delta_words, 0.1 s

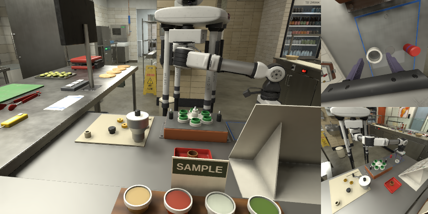R 433 362 741, 0 100 0, 10 0 100, 65. Base. Camera 418, 0 36 93, 100 -1 0

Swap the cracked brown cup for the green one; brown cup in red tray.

R right 7 down 13 near 3 tipaway 0
